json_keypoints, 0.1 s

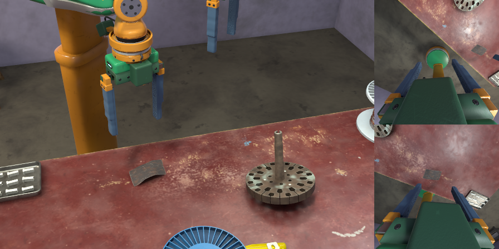R 285 -273 147, -1 -2 -100, -44 -90 2, 80. L 329 -17 214, 0 0 -100, 0 -100 0, 80. Camera 681 -776 641, -39 68 -62, 86 50 1
{"right": {"points": [285.6, -270.6, 266.8, 306.5, -227.6, 145.8, 262.7, -317.5, 147.7]}, "left": {"points": [329.3, -17.4, 334.0, 329.1, -67.0, 213.8, 329.0, 33.0, 214.1]}}

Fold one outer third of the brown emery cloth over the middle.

{"right": {"points": [284.1, -269.3, 259.3, 307.7, -225.6, 139.1, 259.2, -313.0, 139.4]}, "left": {"points": [329.3, -17.7, 333.9, 329.2, -67.6, 213.8, 329.1, 32.4, 213.9]}}
